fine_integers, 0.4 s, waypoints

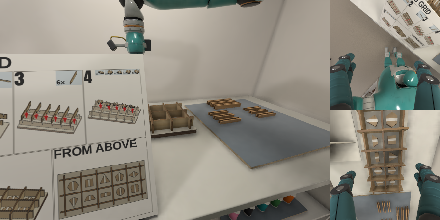R 523 -298 175, 0 0 -100, 83 -56 0, 126, tips 0 -75 145, 12 74 146, -12 74 146. L 339 154 453, 0 0 -100, 0 -100 0, 126, tips 0 75 145, 12 -74 147, -12 -74 147. Base. Head -46 25. Camera 171 -66 262, 63 -65 -42, -72 -70 0
52268,-29755,17479,27712,14734,2,12610,0,-7512,14548,1152,7419,14649,-1151,7414,14616,33863,15405,45344,-31411,6,26,12610,0,7514,14544,1151,-7406,14655,-1151,-7406,14655,0,0,0,-7985,4376

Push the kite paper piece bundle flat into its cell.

42774,-41382,17734,27725,14753,-30,12610,0,-7422,14559,1152,7410,14656,-1152,7406,14623,33834,15395,45421,-31406,4,-1,12610,0,7515,14544,1152,-7405,14655,-1151,-7405,14654,-4,1,1,-7974,4371
